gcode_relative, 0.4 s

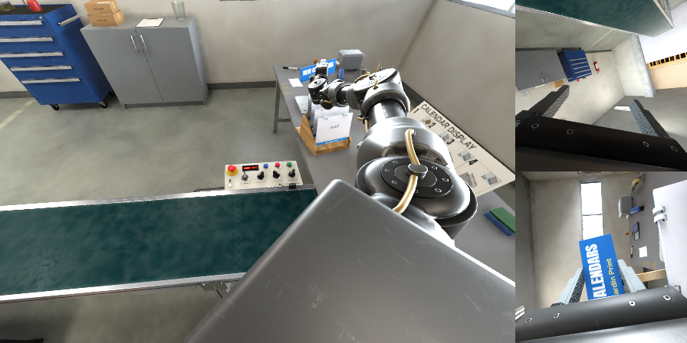R 553 -943 307, 48 -88 1, -15 -9 -98, 59. L 586 222 384, 96 15 -22, -2 85 52, 110. Base. Head -46 49. Camera 104 -56 688, 46 -47 -75, -72 -70 0

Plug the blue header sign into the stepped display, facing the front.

T1 G91 G1 X-32.8 Y-22.0 Z-3.5 A4.8 B-6.3 C-0.2 S49.0
